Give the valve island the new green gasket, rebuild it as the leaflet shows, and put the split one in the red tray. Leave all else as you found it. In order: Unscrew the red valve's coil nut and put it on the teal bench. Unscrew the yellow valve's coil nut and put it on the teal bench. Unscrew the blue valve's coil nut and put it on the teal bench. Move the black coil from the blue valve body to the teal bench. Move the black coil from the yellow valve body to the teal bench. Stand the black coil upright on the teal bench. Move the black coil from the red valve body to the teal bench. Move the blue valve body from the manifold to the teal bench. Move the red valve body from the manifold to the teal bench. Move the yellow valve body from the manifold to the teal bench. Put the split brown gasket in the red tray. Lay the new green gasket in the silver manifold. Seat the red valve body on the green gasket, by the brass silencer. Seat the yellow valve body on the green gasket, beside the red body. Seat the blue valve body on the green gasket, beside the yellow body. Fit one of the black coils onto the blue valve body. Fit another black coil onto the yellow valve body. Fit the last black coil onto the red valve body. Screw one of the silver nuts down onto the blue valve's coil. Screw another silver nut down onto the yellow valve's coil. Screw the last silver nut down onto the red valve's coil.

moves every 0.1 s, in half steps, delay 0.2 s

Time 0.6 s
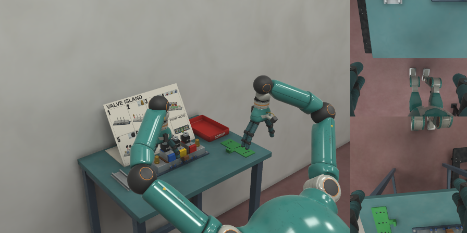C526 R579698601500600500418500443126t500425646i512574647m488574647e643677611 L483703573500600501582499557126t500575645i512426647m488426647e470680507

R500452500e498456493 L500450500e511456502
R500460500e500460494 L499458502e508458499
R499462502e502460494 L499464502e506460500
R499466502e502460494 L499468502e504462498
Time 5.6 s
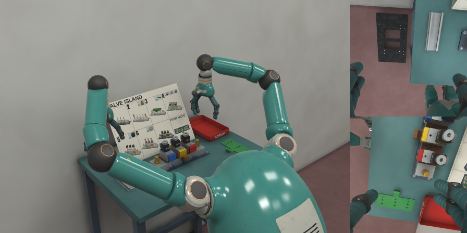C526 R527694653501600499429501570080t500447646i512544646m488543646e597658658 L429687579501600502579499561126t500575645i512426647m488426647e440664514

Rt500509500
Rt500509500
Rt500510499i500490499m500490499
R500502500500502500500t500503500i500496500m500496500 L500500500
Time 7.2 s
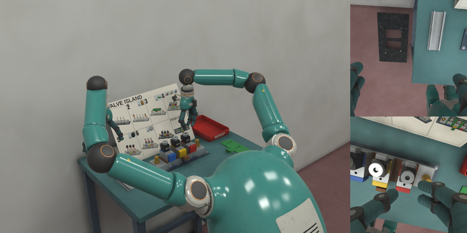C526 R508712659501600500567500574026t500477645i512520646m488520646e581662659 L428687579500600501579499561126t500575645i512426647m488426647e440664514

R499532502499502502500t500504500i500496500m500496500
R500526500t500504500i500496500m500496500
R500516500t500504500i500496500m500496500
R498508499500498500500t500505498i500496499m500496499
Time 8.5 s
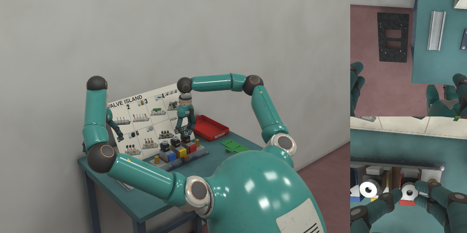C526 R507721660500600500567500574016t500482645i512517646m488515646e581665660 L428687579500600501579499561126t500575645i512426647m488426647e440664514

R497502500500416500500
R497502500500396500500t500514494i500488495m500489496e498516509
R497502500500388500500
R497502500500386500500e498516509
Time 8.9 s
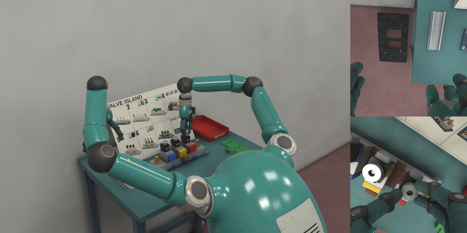C526 R507721660500600500524500597016t500483645i512516646m488515646e581667662 L428687579500600501579499561126t500575645i512426647m488426647e440664514

R497502500499386502500
R496502499499386502500
R496502499500386500500e495516506
R496500499500386500500
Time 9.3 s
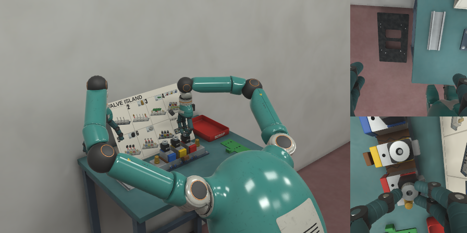C526 R507721660500600500444500583016t500483645i512516646m488515646e581670664 L428687579500600501579499561126t500575645i512426647m488426647e440664514

R495500496500386500500t500516494i500488496
R495502496499386502500e495514506
R495502496499386502500
R497500495500386500500
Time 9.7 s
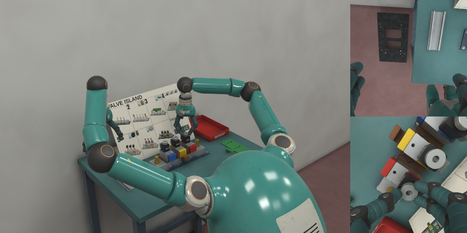C526 R507721660500600500401500515016t500482645i512516646m488514646e580674665 L428687579500600501579499561126t500575645i512426647m488426647e440664514

R497500495500386500500e492514503
R497502495500386500500 L498500499
R498500496499386502500
R498500496500386500500e495512503
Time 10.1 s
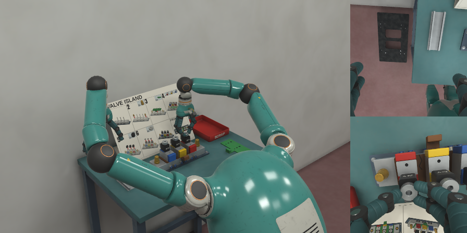C526 R507721660500600500423500437016t500482645i512515646m488514646e579677667 L428687579500600501579499561126t500575645i512426647m488426647e440664514

R500502494500386500500
R501500496500386500500
R500500497500386500500e497512503
R500500497500386500500
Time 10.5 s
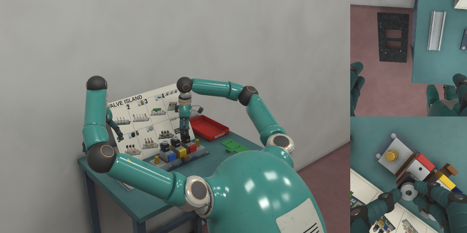C526 R506720660500600500495500400016t500482645i512515646m488513646e578680667 L428687579500600501579499561126t500575645i512426647m488426647e440664514

R501500496500386500500e500500500
R501502498500388500500e504492498
R501500498500388500500
R501500498500396500500
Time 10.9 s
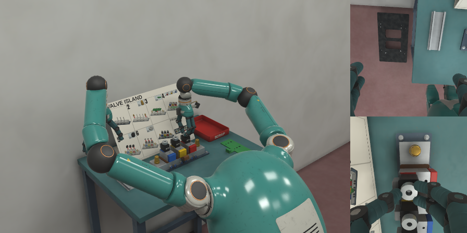C526 R506720660500600500571500430016t500482645i512515646m488513646e577682668 L428687579500600501579499561126t500575645i512426647m488426647e440664514

R500500500500434500500e499506502
hold
hold
hold
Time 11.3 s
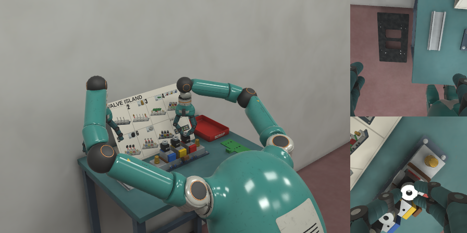C526 R506720660500600500599500483015t500482645i512516646m488514646e577683668 L428687579500600501579499561126t500575645i512426647m488426647e440664514

R500502500500506500500t500512495i500491497m500493498
R500502500500516500500t500504498i500497499m500498499
R500500500500542500500t500499500i500501500m500501500
R500500500500572500500t500498500i500502500m500502500
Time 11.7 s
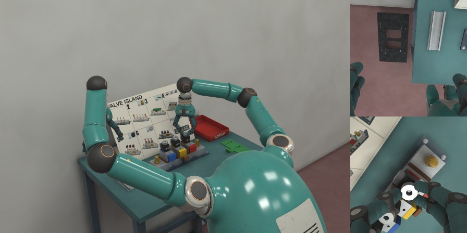C526 R506720660500600500598500479016t500482645i512516646m488514646e577683668 L428687579500600501579499561126t500575645i512426647m488426647e440664514

R500502500500594500500t500497500i500503500m500503500e505486497
R500502500500606500500t500497500i500503500m500503500
R501498498500610500500
R500500500498610499500t500499500i500502500m500504500e504486495
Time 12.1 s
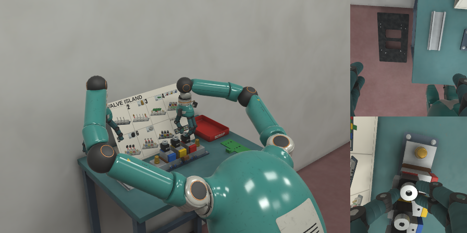C526 R506721660500600500571500430022t500479645i512519646m488517646e578682668 L428687579500600501579499561126t500575645i512426647m488426647e440664514

R500500500498612499500
R500500500500612500500i500501500
R500500500500610500500e507486495
R500500500500610500500
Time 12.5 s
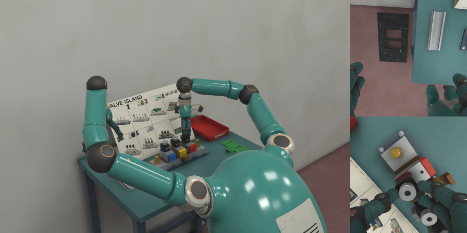C526 R506721660501600500486500401027t500477645i512521646m488521646e578678667 L428687579500600501579499561126t500575645i512426647m488426647e440664514

R500500500500612500500e507480492
R500500500500612500500
R500500500500612500500
R500500500500612500500e505484494
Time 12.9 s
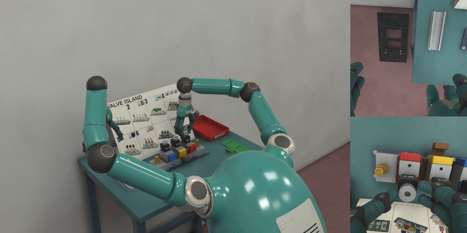C526 R507721660500600500417500444027t500477645i512521646m488521646e580674665 L428687579500600501579499561126t500575645i512426647m488426647e440664514

R502500501500610500500
R501500498500610500500e505480491
R501502498498612499500m500501500
R500500500500612500500i500501500
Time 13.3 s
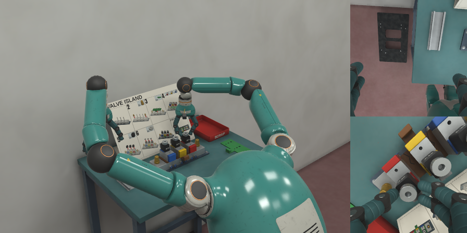C526 R507721660500600500403500523027t500477645i512521646m488521646e580671664 L428687579500600501579499561126t500575645i512426647m488426647e440664514

R500500500500612500500e503482490
R500500500500610500500
R500500500500610500500e502480489
R500500500500610500500
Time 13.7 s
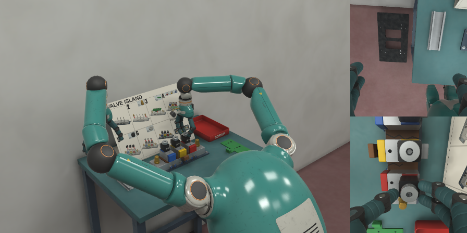C526 R507721660500600500452500588028t500477645i512522647m488522646e581667662 L428687579500600501579499561126t500575645i512426647m488426647e440664514

R500500500500612500500
R500502500500612500500
R500500500500610500500
R500500500500604500500
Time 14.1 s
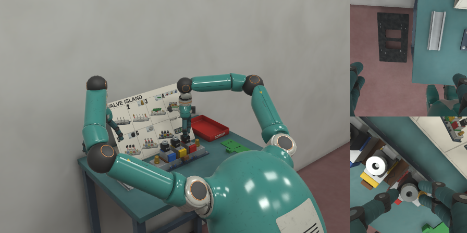C526 R507721660500600500523500597028t500477645i512522647m488522646e581665660 L428687579500600501579499561126t500575645i512426647m488426647e440664514

R500498500500566500500
R500500500
hold
R500500500500500500500
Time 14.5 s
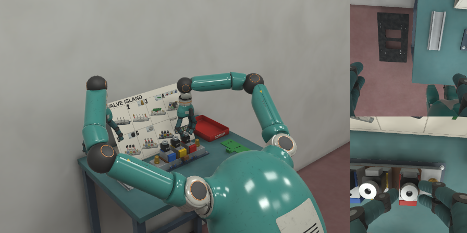C526 R507721660500600500574500567028t500477645i512522647m488522646e581662659 L428687579500600501579499561126t500575645i512426647m488426647e440664514

R500500500
Rt500504500i500496500m500497500
R500500500500498500500t500505500i500495500m500496500
R500500500500496500500t500505500i500495500m500496500
R500500500500496500500t500505500i500495500m500496500
R500500500500496500500t500499500i500496500m500496500
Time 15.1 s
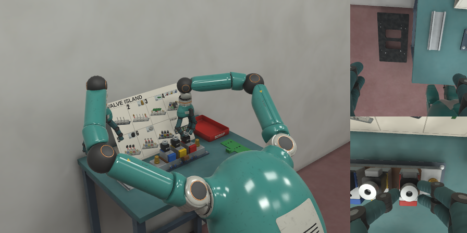C526 R507721660500600500574500568023t500480645i512519647m488520646e581662659 L428687579500600501579499561126t500575645i512426647m488426647e440664514

R502500501500494500500t500503499i500498499m500499500
R502500501500494500500t500509496i500494497m500495498
R500500500500490500500t500516494i500490496m500492497
R500500500500480500500t500518493i500489496m500490496
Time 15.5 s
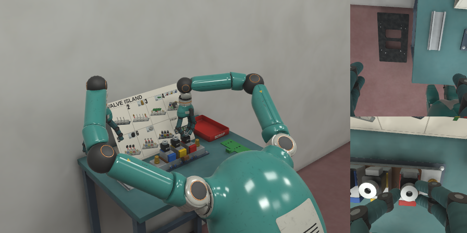C526 R507721660500600500571500570019t500480646i512517647m488517647e581662659 L428687579500600501579499561126t500575645i512426647m488426647e440664514

R500500500500462500500i500489496
R502500501500442500500t500513495i500490497m500492497
R502500501500418500500t500511496i500492498m500494498
R502500501500400500500i500491497m500493497e501516511
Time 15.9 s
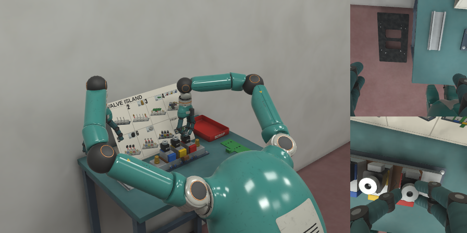C526 R507721660500600500559500581016t500483645i512516646m488516646e581664660 L428687579500600501579499561126t500575645i512426647m488426647e440664514

R500500500500390500500i500491497m500494498
R499500502500388500500t500513495i500490497m500492498e501516508
R499500502499388502500t500514494i500489496m500491497
R499498502499388502500t500516493i500488495m500490496
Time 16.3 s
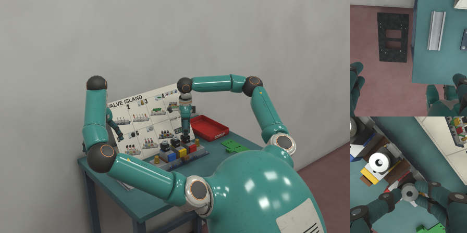C526 R507721660500600500482500598017t500483645i512516646m488516646e581668663 L428687579500600501579499561126t500575645i512426647m488426647e440664514

R499498502502388501500e499514507
R497500500502390501500
R498498499500390500500i500489496m500491497
R498498499500388500500e495514506
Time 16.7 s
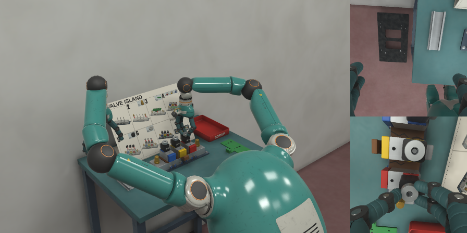C526 R507721660500600500421500561016t500483645i512516646m488515646e581671664 L428687579500600501579499561126t500575645i512426647m488426647e440664514

R497498497500388500500
R497498497500388500500
R497498497499388502500e496514505
R497498497499388502500
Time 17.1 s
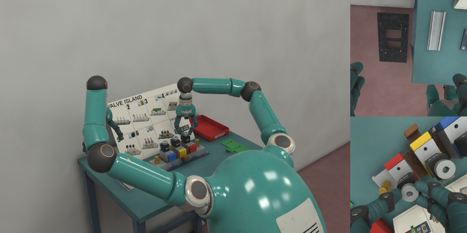C526 R507721660500600500404500473016t500483645i512516646m488516646e580676666 L428687579500600501579499561126t500575645i512426647m488426647e440664514

R498498496500388500500e495512503
R498498496500388500500
R498498496500388500500e495512503
R500498497502388501500
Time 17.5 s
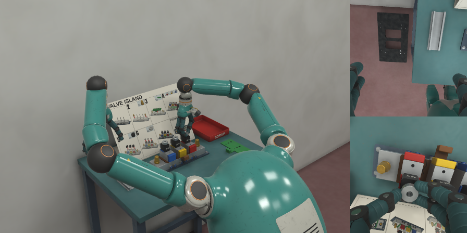C526 R507721660500600500446500416016t500483645i512516646m488516646e579678667 L428687579500600501579499561126t500575645i512426647m488426647e440664514

R501498496502388501500e497510503
R501498496500388500500
R501498496500388500500
R503498497500388500500e497510503
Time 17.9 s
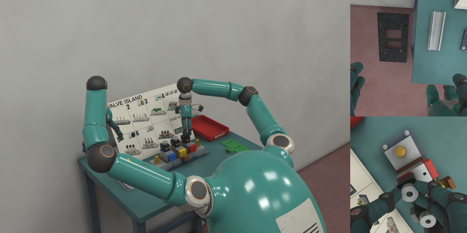C526 R507721660500600501537500407016t500483645i512516646m488516646e578682668 L428687579500600501579499561126t500575645i512426647m488426647e440664514

R503498497500388500500
R503498497500396500500
R501498498500436500500
R503498500500476500500e503498500
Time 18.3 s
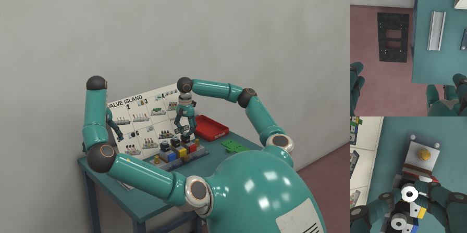C526 R506721660500600500593500464016t500483645i512516646m488516646e577685669 L428687579500600501579499561126t500575645i512426647m488426647e440664514

hold
hold
R500500500500500500500
hold
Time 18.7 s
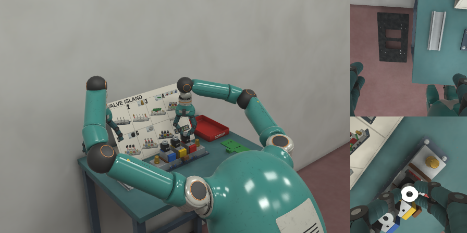C526 R506721660500600500599500483016t500483645i512516646m488516646e577685669 L428687579500600501579499561126t500575645i512426647m488426647e440664514

hold
hold
R503498500500508500500t500514494i500490496m500492497
R503498500501518498500t500506498i500496499m500497499
R503498500501544498500t500499500i500501500m500501500
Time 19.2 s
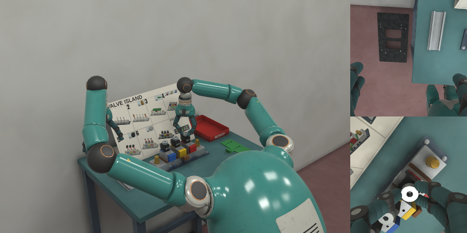C526 R506721660500600500599500483016t500483645i512516646m488516646e577685669 L428687579500600501579499561126t500575645i512426647m488426647e440664514

R503498500500572500500t500498500i500502500m500502500e508474494
R501500498498592499500t500498500i500503500m500503500e515468492
R501500498498604499500t500498500i500504500m500503500
R500500500500610500500t500499499
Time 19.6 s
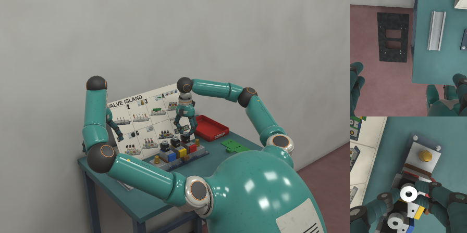C526 R507720660500600501584500446021t500479646i512517646m488517646e578683668 L428687579500600501579499561126t500575645i512426647m488426647e440664514

R500500500500612500500e507484495
R500500500500612500500
R500500500500610500500
R500500500500610500500e505484494
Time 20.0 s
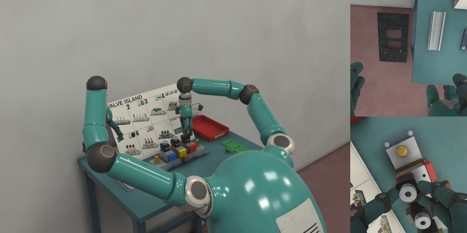C526 R507721660500600500517500401026t500478645i512521646m488520646e579679667 L428687579500600501579499561126t500575645i512426647m488426647e440664514

R500500500500612500500
R500500500500612500500m500501500e504482493
R500500500498612499500
R500500500500610500500i500501500m500501500
